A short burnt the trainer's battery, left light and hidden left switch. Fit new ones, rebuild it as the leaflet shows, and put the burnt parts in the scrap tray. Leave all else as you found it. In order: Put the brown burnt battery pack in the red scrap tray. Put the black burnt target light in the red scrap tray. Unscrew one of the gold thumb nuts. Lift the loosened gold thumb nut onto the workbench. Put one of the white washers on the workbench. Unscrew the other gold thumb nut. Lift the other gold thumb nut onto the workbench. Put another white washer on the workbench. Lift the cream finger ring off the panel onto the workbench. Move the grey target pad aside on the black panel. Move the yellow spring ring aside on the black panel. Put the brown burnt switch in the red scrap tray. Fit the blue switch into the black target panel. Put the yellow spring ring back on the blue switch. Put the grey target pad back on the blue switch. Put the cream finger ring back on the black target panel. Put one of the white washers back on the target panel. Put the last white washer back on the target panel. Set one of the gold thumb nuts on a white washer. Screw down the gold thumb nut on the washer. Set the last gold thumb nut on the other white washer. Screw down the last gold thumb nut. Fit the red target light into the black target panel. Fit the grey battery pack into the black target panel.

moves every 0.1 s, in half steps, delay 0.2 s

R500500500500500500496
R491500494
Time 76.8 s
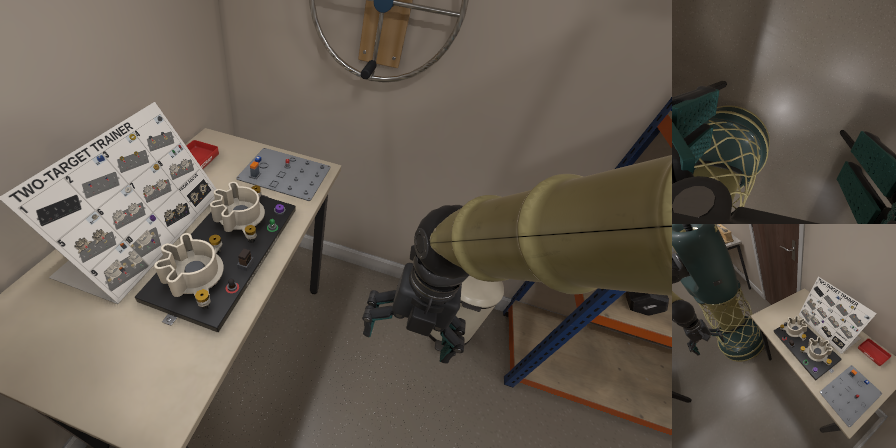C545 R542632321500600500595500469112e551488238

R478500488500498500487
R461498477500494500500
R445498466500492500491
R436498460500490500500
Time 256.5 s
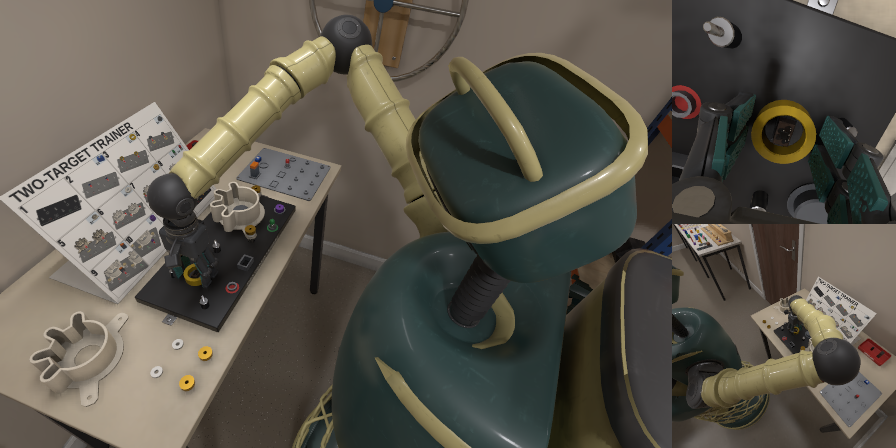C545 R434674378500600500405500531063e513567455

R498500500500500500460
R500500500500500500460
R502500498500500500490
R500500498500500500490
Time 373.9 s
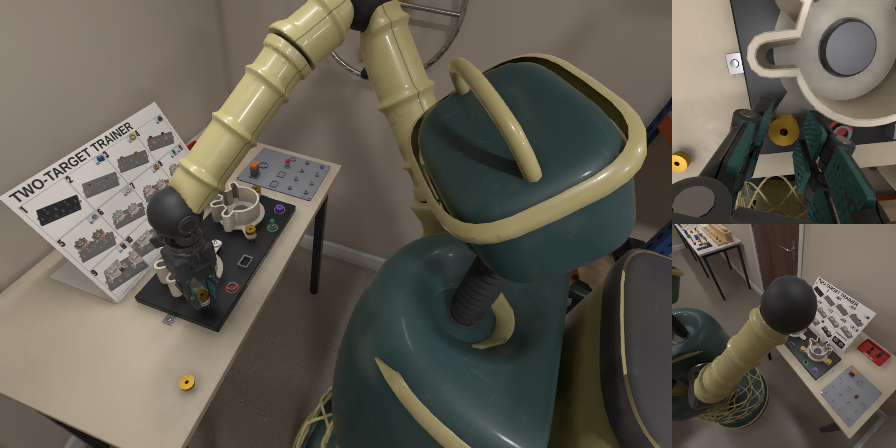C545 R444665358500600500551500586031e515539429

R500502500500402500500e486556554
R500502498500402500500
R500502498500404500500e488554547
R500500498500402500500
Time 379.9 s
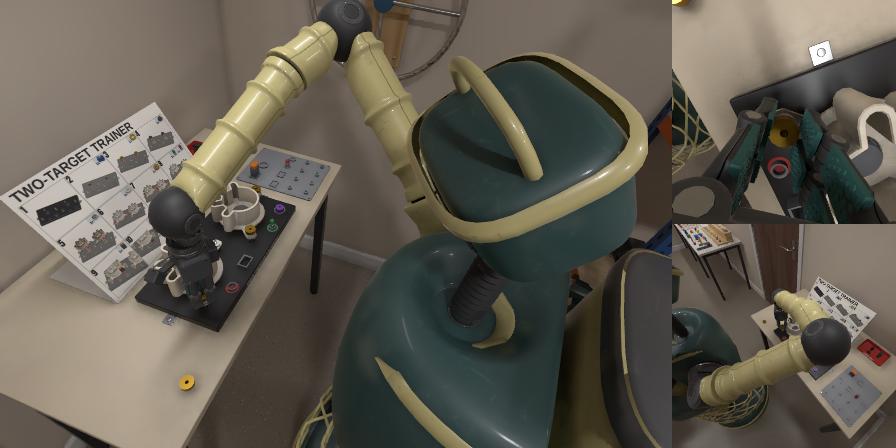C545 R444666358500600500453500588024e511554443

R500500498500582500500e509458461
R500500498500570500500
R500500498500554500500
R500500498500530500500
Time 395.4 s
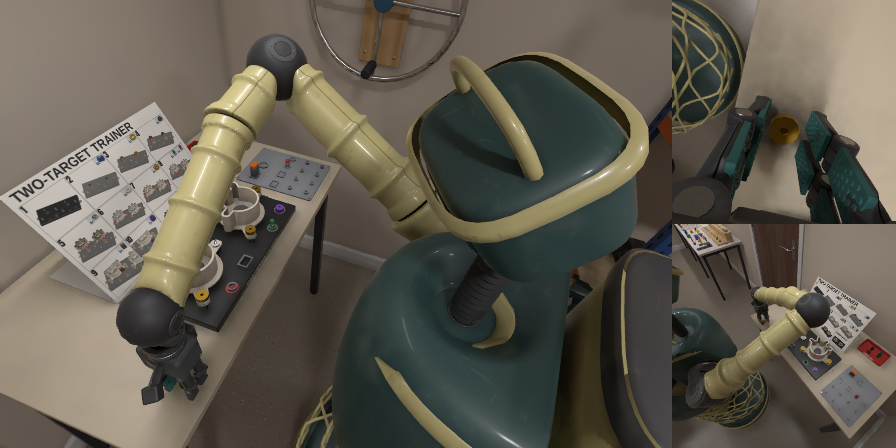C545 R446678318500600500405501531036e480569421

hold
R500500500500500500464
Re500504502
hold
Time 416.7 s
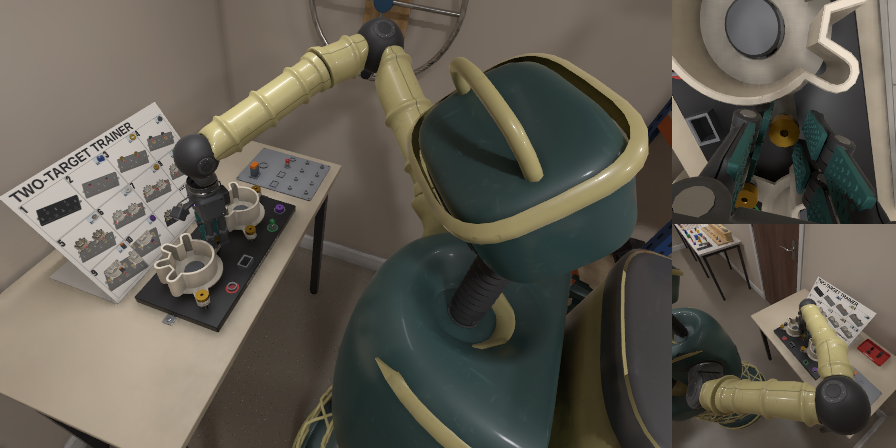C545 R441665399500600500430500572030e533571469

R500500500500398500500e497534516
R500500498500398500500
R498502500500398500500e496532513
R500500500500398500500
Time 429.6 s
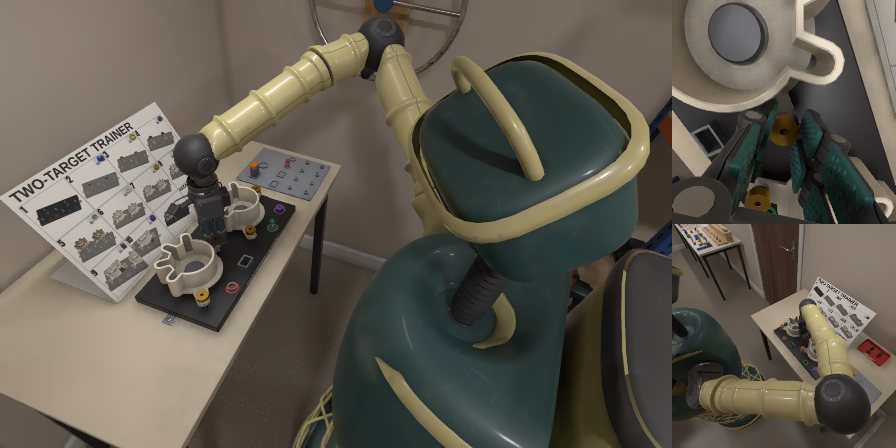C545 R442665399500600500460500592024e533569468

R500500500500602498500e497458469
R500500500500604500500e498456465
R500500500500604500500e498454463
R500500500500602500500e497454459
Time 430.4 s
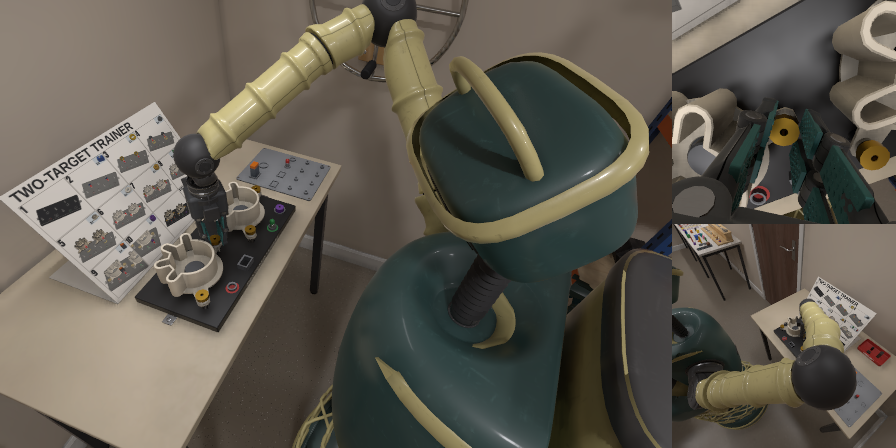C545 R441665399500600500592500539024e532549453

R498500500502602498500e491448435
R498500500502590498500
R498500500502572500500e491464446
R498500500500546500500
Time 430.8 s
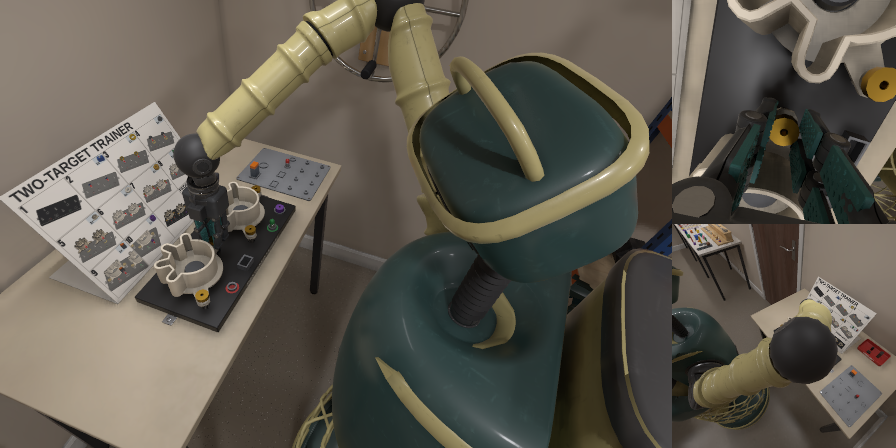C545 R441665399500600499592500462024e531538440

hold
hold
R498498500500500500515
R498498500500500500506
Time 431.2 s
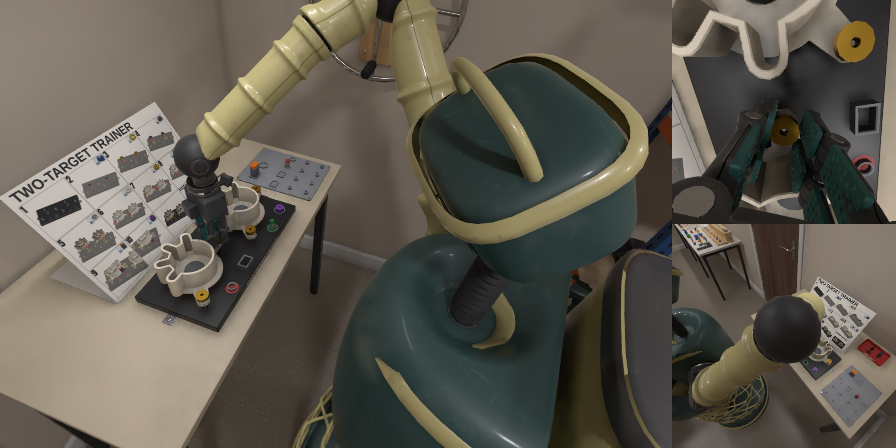C545 R441665399500600500572500431024e530533432

R500500498500498500500
R500500498500486500500
R500498500500472500500
R500500500500460500500e503518529
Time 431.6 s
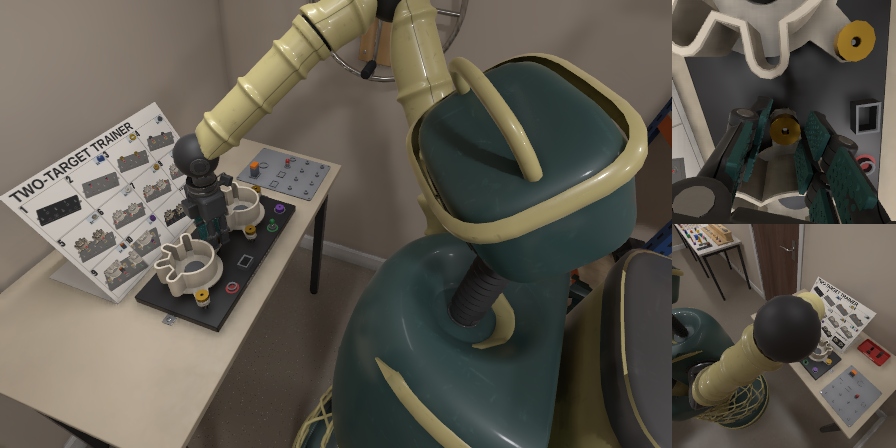C545 R441665399500600500572500431030e530533432

R500500500500448500500e504526537
R500500500500432500500e506536548
R500500498500416500500e504544556
R500500500500408500500e504548556
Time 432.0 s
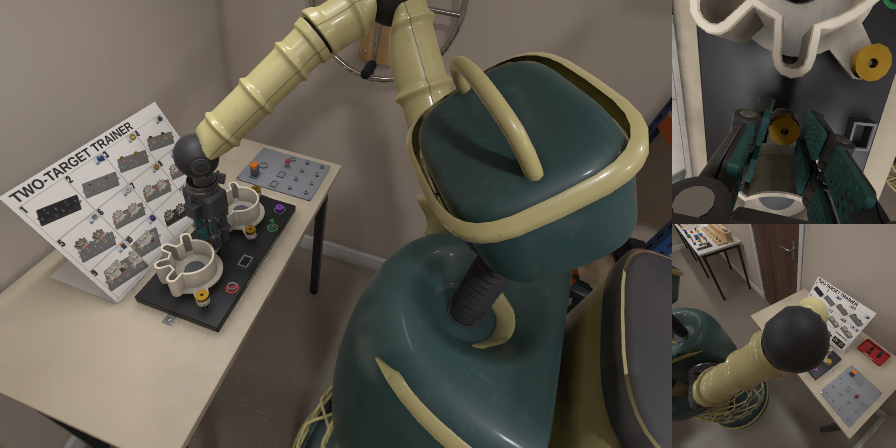C545 R441665399500600500590500455030e531537438

R500500500500406500500e505550554
R500500500500404500500
R500500500500404500500e502546545
R500500498500404500500e500548543
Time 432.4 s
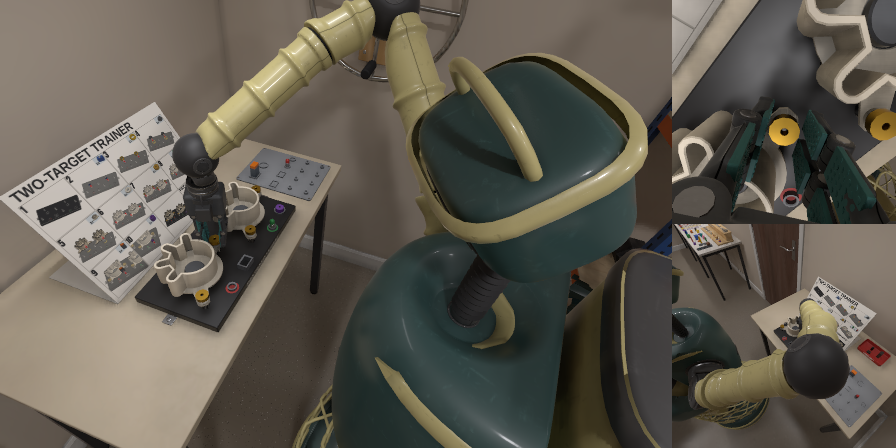C545 R441665399500600500598500522030e532547450

R500502500500406500500e501546539
R500500498500406500500
R498500498500406500500e500542533
R500500498500404500500
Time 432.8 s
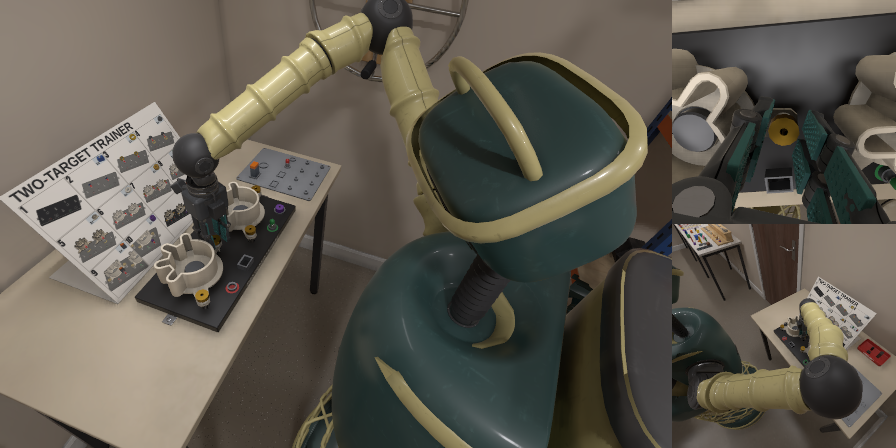C545 R441665399500600500557500582030e533557459

R500502502500404500500e501540529
R500500500500406500500
R500500498500406500500e498538522
R500500498500404500500
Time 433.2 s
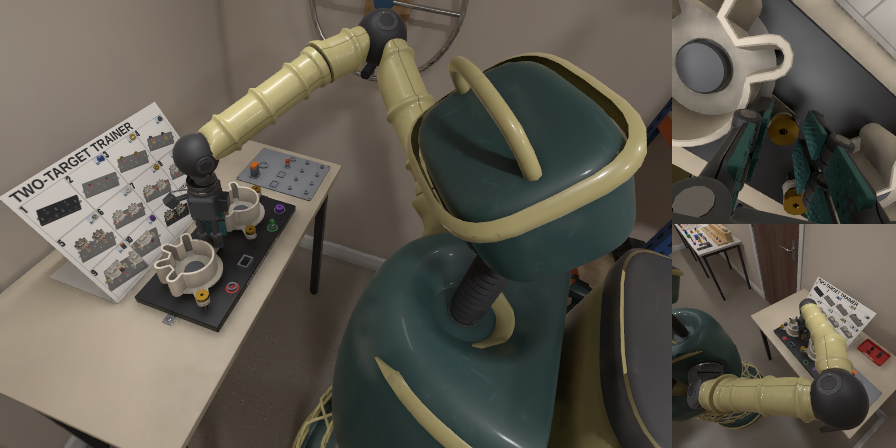C545 R441665399500600500487500599030e533566466

R500500500500404500500e498536520
R500500498500416500500
R500500498500434500500
R500500500500448500500e498520510
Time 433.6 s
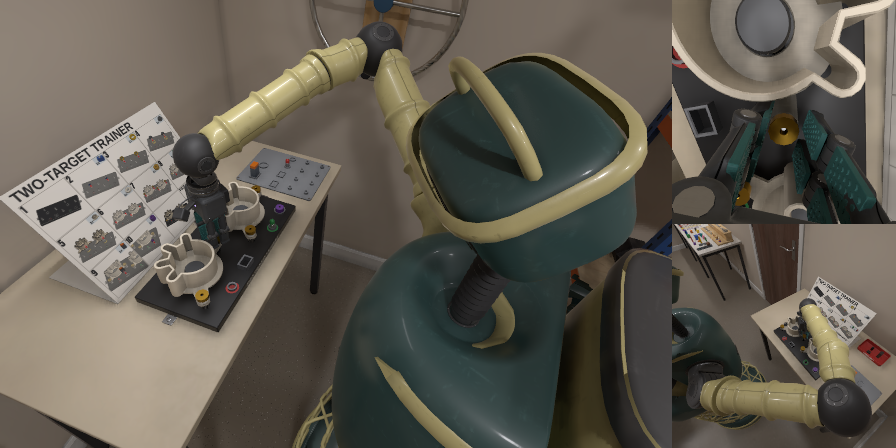C545 R441665399500600500424500565030e532574470

R500502500500458500500
R500506500500474500500
hold
hold
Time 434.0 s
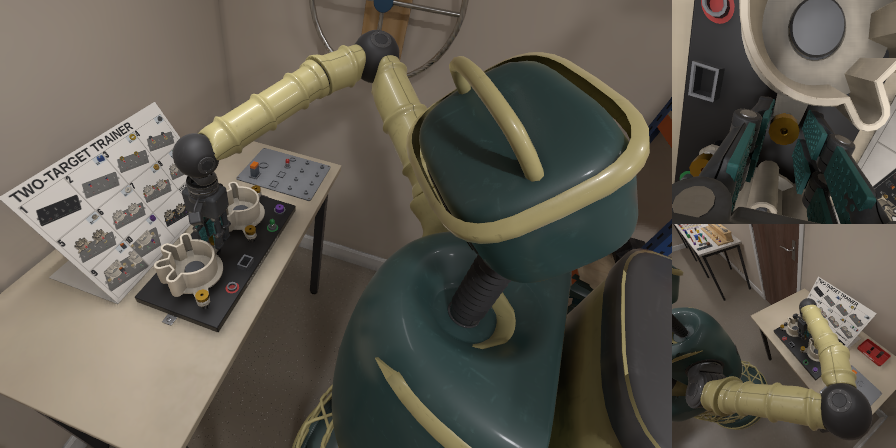C545 R442665399500600500404500527030e532578473

hold
hold
hold
hold
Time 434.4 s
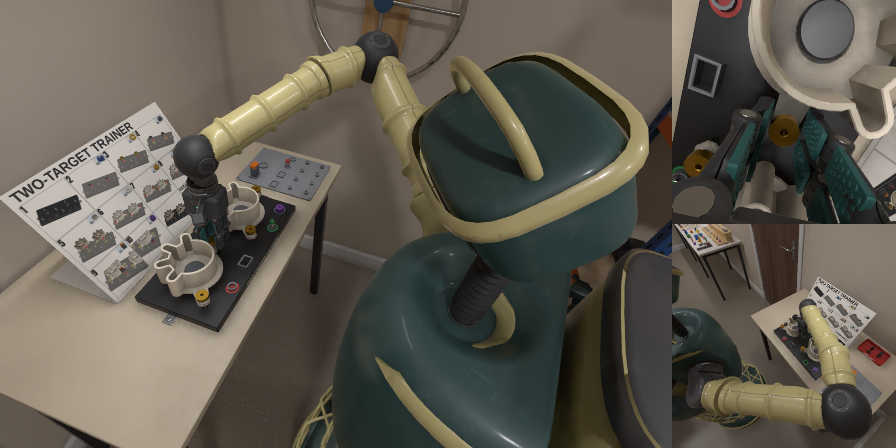C545 R441665399500600500403500523030e532578473

R500500500500500500470
hold
hold
hold
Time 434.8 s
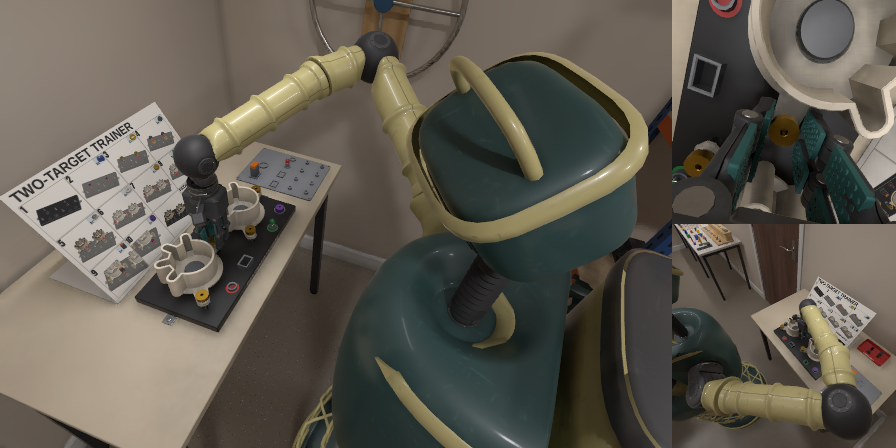C545 R441665399500600500403500523025e532578473

R500500500500502500500
R500500500500520500500
R500500500500546500500e501488494
R500500500500572500500
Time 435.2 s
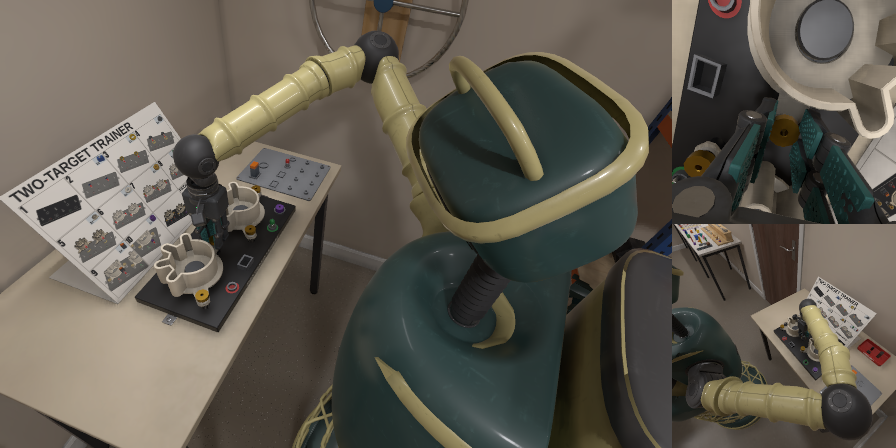C545 R441665399500600500403500526024e532578473

R500498500500590500500e501470484
R500500500500598500500e501470482
R500500500500602500500e502466480
R500500500500602500500e500464478
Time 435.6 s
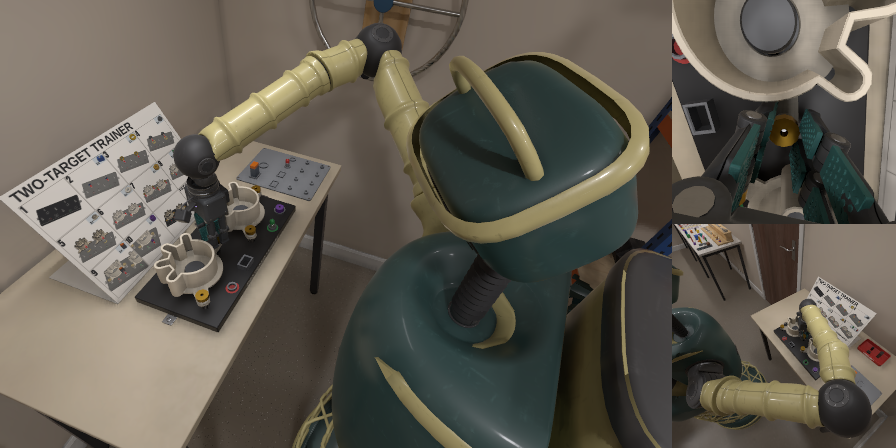C545 R442665399500600500434500575024e532574470

R500500500500600500500
R500500500500600500500e499460471
R498500500500602498500e499462473
R498498500500600498500e497460469
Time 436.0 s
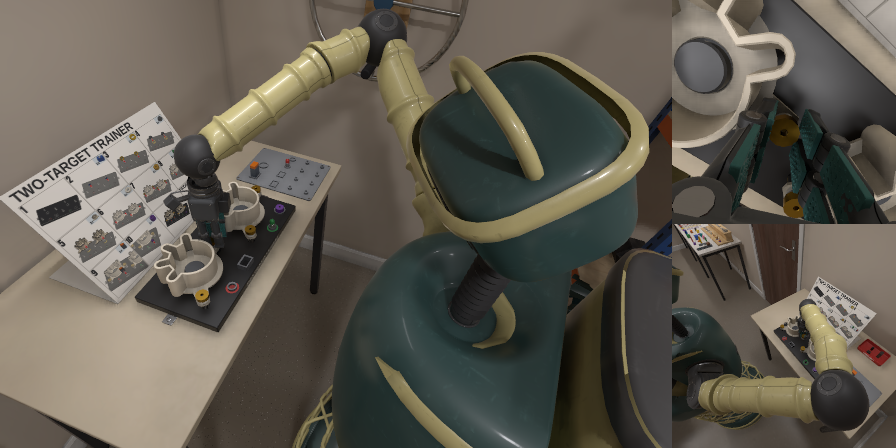C545 R442665399500600500505500600024e533565465

R498498500500600500500
R500498500500588500500e500460467
R500498500502570500500
R500498500502542500500
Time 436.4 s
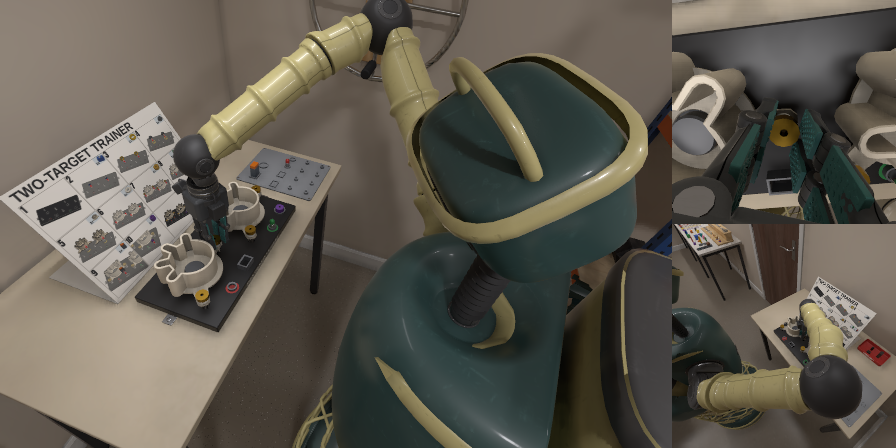C545 R441665399500600500572500569024e532556458

R500498500500518500500
Re500502502
hold
hold
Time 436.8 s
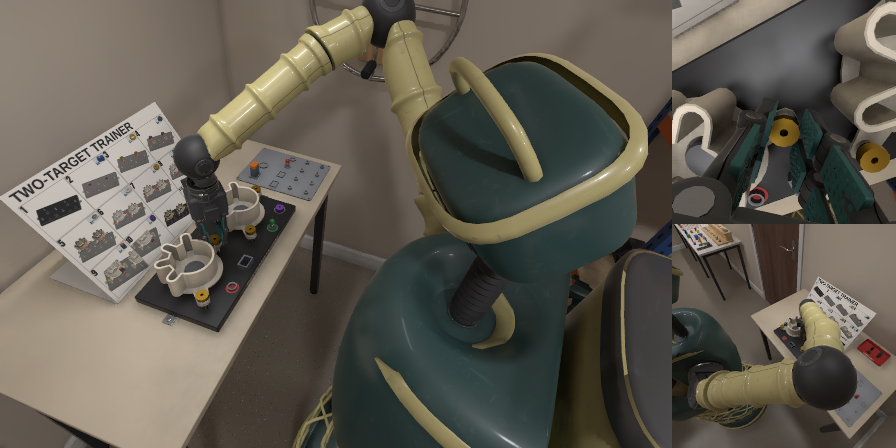C545 R441665399500600500587500549024e532551454

R498498500500518500500
R498498500500536500500e499484484
R500498500500546500500
R500498500500548500500e498476475
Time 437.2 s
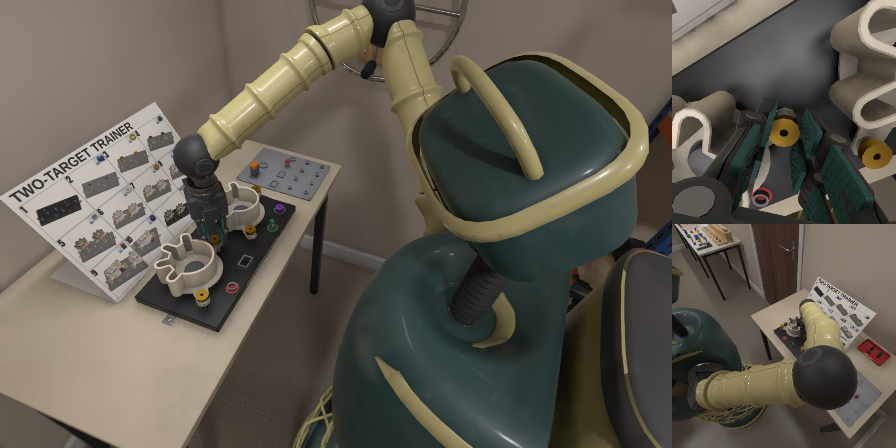C545 R441665399500600500591500542024e532551454

R500498500502534500500
hold
R500498500500508500500
hold
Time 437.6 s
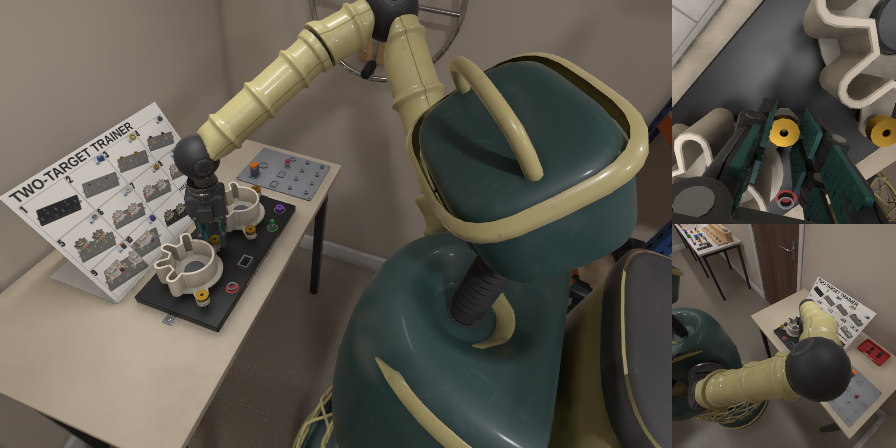C545 R441665399500600500598500518025e532547450

hold
R500496500
R500494500
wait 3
R500494500500506500515
R500494500500506500505
hold
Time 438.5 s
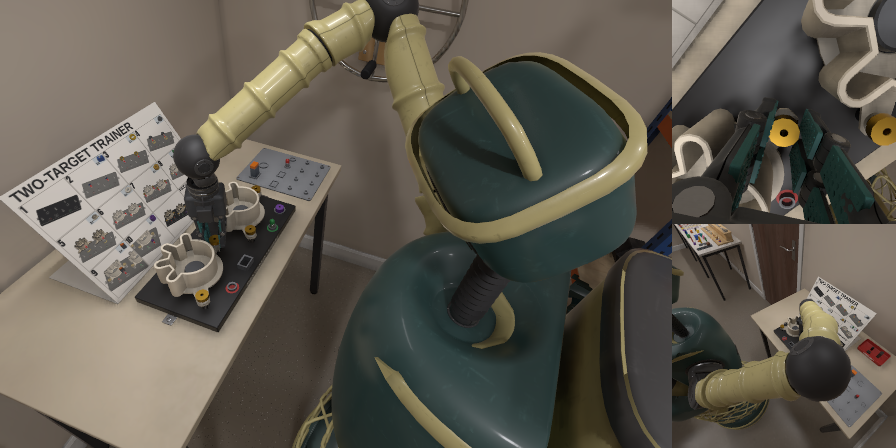C545 R441665399500600500598500517025e532547450

hold
hold
R500500498
hold
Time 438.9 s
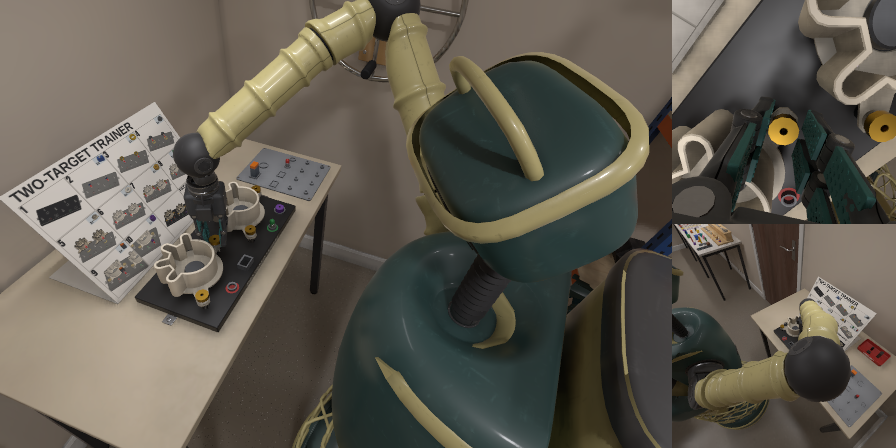C545 R441665399500600500599500515030e532546450

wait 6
R498494500
R498486500e506500503
R500472500e512496502
R502460502500498500500e520492502
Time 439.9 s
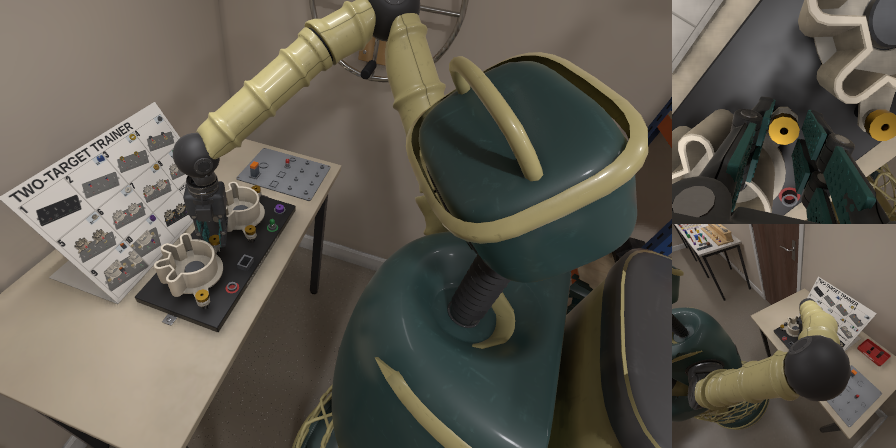C545 R441664399500600500599500515030e532546449

R504452513500496500500e531492506
R509450528500492500500e542498516
R517458552500484500500e551510532
R524468571500478500500e561520543
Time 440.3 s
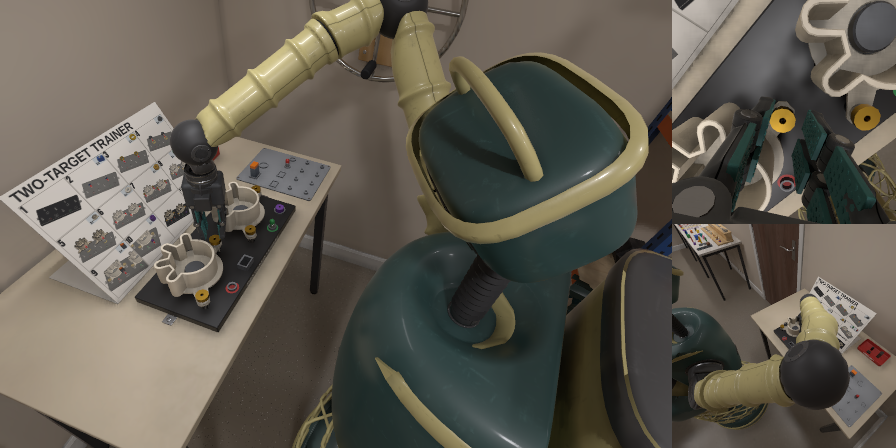C545 R442656400500600500599500516030e537545450

R530484585500474498500e564532550
R532496591500470498500e564540552
R532502593502468500500e564542550
R532502593502468500500e563542546
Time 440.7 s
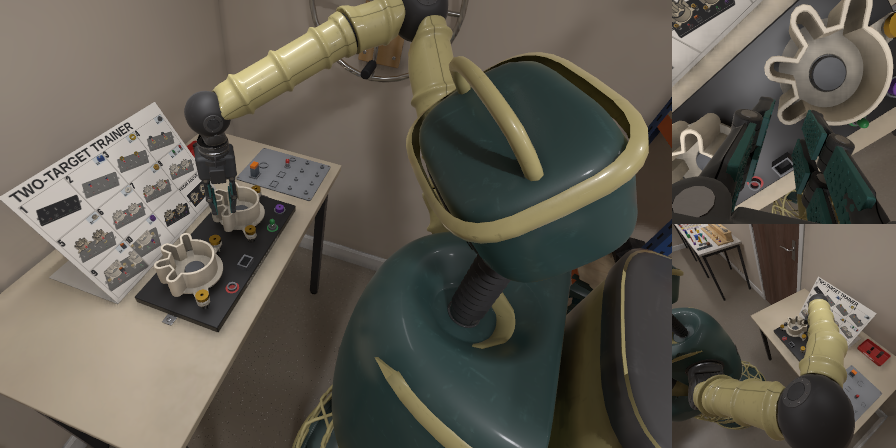C545 R447649415500600500595500531030e551549459

R532500593500468498500e560544541
R532500593500468498500e558544537
R534502593502468500500e559544533
R534500593502470500500e558542529
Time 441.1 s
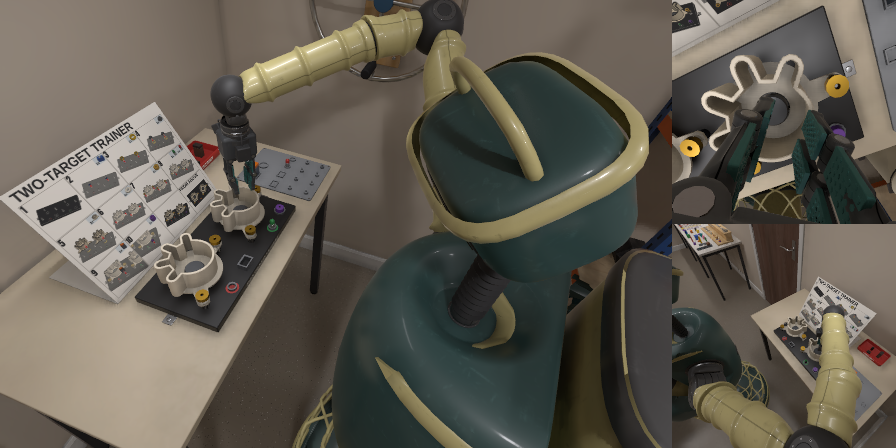C545 R454649436500600499584501554030e565559470

R532504593502470498500e552542526
R532510593502470498500e546542525
R530514591502470498500e543542522
R531516587502472500500e539542519
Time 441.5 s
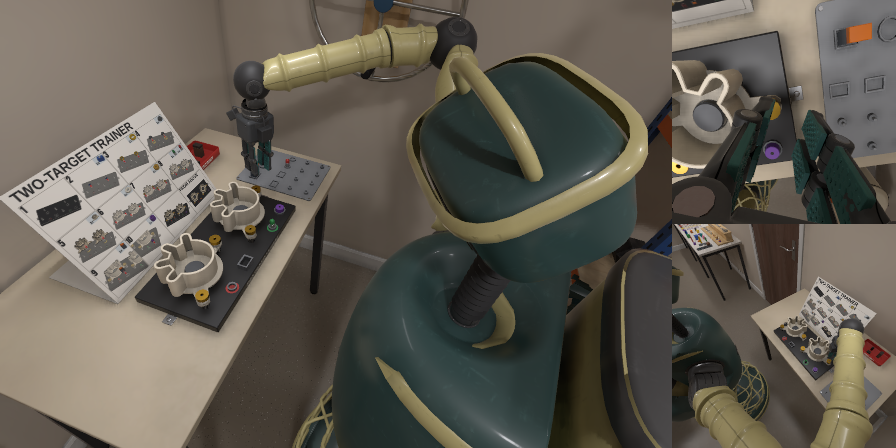C545 R462649457500600499569501572030e578569477

R530516585502472500500e538540517
R529516586502472500500e534538514
R529516586502472498500e530534512
R528518584502472498500e527534511
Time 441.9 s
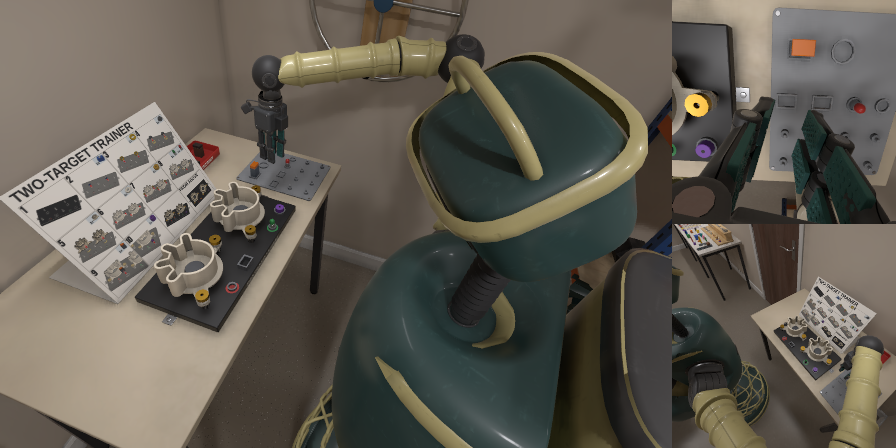C545 R469653477499600499551501586030e588579482

R523526567500480500500
R517536550500490500500
R510536532502496498500
R505534517502498498500
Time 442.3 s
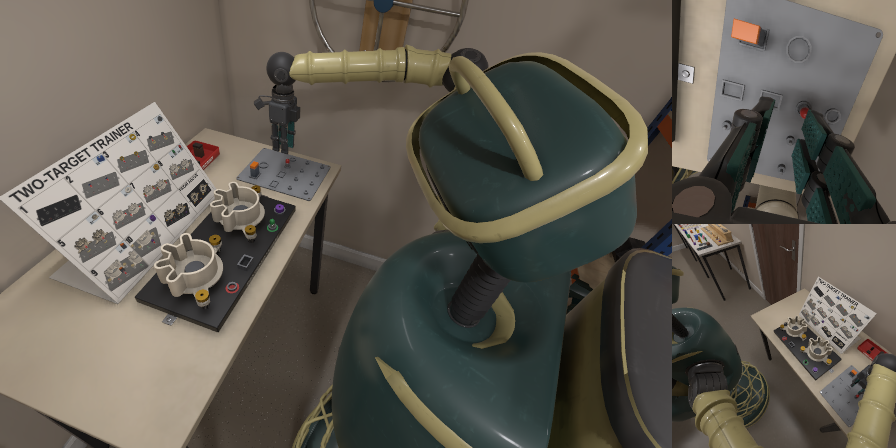C545 R475657494500600499534501594030e594587484

R503534507502498500500
R502532502
R500522500
R498512498
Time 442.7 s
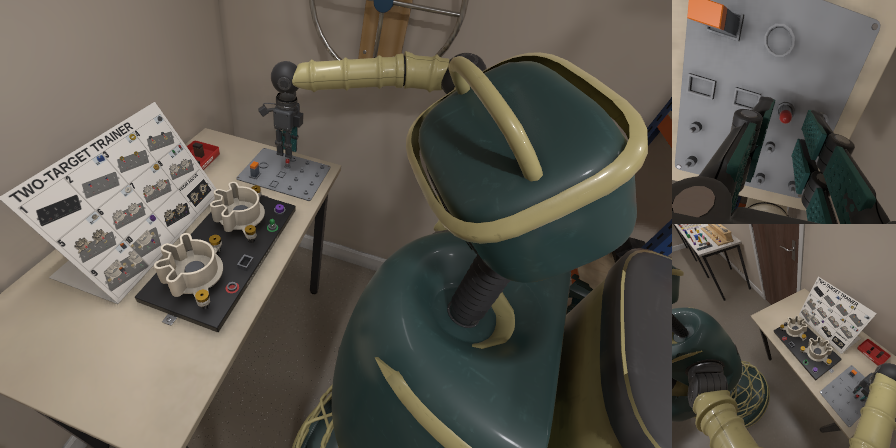C545 R477666499500600500531500595030e595590485

R498504498
hold
hold
R500502498
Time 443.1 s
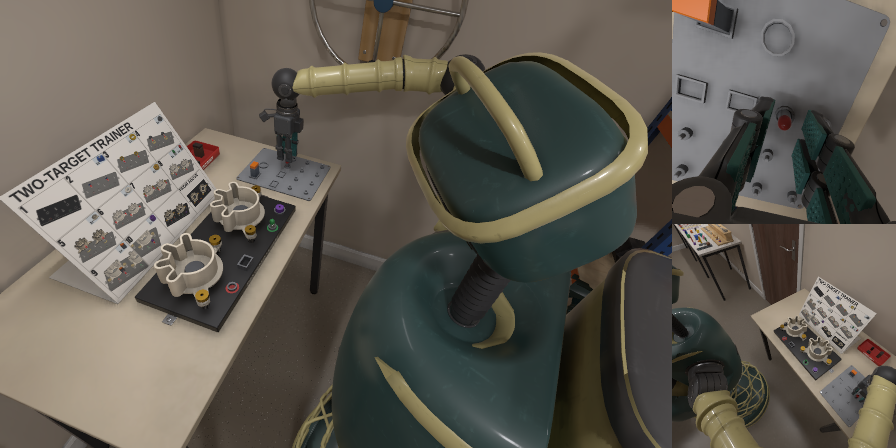C545 R477669500500600500531500595030e594590486

R500508498
R500514500
R500518500500500500497
R498520500e499512504
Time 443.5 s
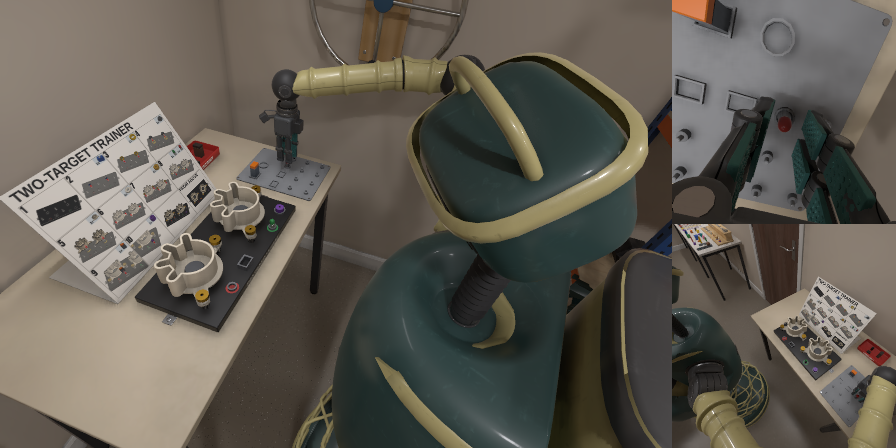C545 R477671500500600500531500595030e594591486

R498520498
R500516500
R500508500
R500502498
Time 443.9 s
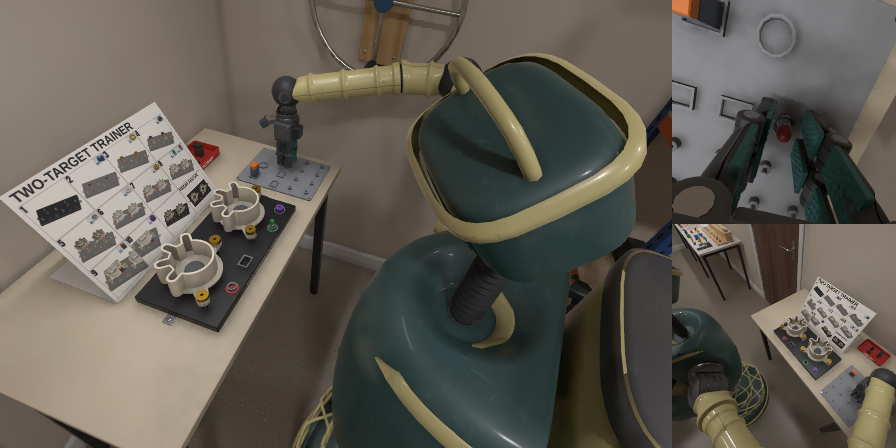C545 R476675500500600500531500595027e593593486

hold
hold
R500498498500500500473
hold
hold
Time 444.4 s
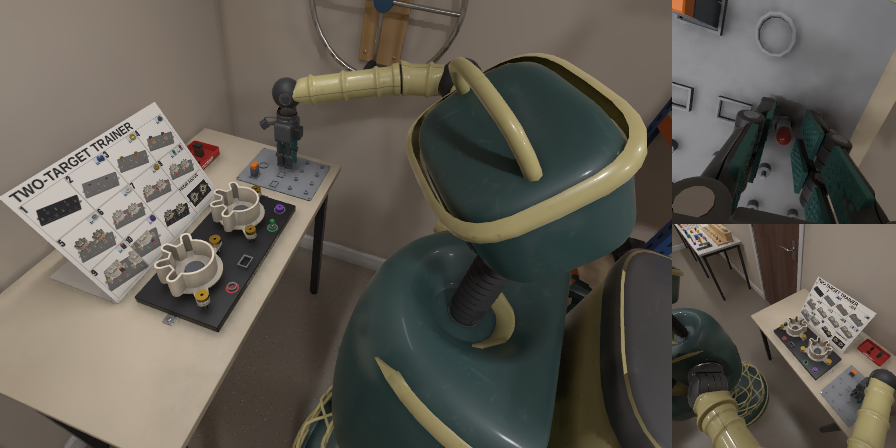C545 R476676500500600500531500595027e593593486

R498500500
hold
hold
R500494498
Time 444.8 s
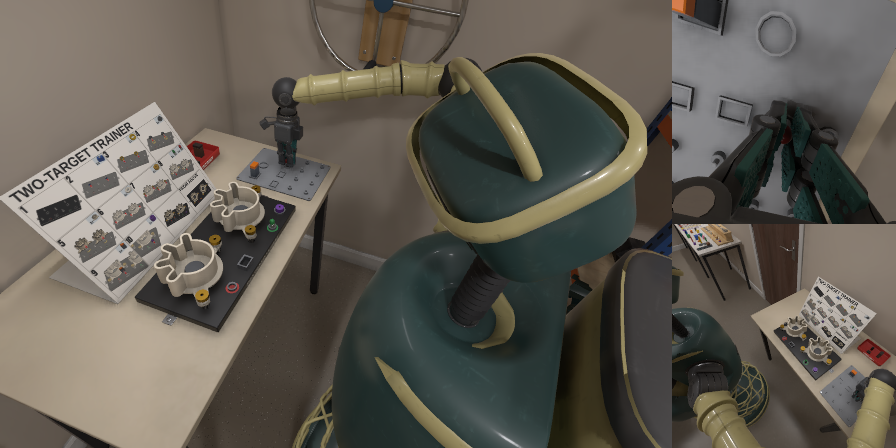C545 R476676500500600500531500595008e593593486

R500488498
R500482498
R501474496
R500454488
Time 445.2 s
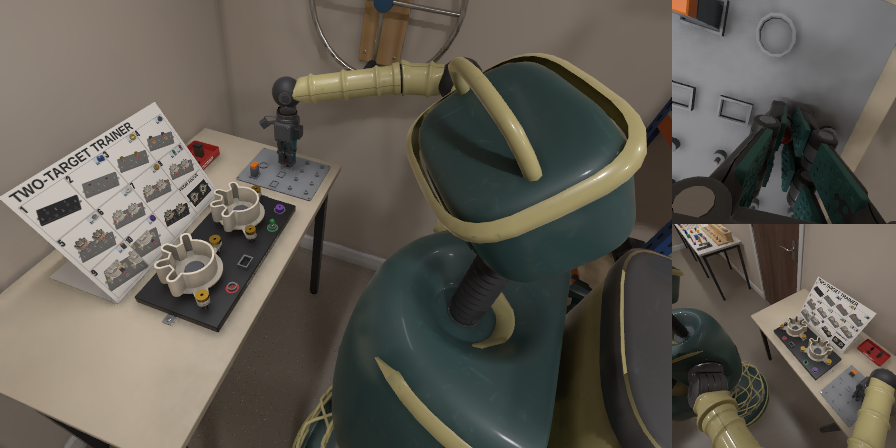C545 R476675500500600500531500595008e594592486

R499440473e507484493
R499442449e507484493
R500452431e505480493
R503462417e506478491
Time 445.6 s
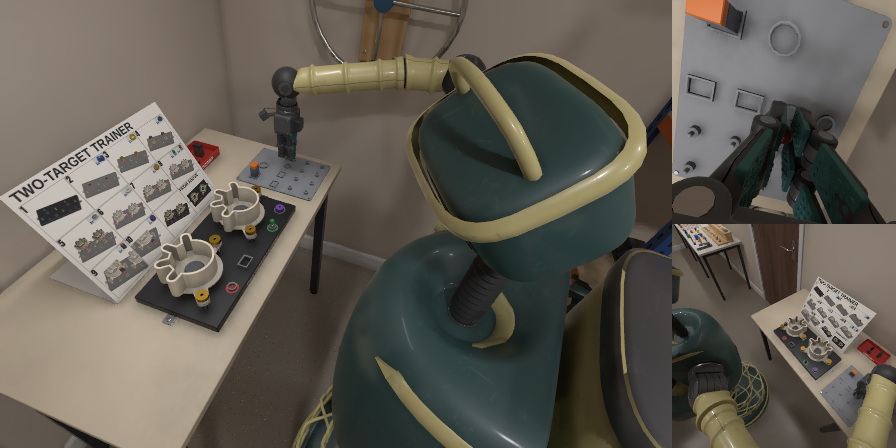C545 R477666497500600500531500595008e595590485

R502464407e504478491
R503466403e502476490
R503466405e497476491
R503470405e492474490
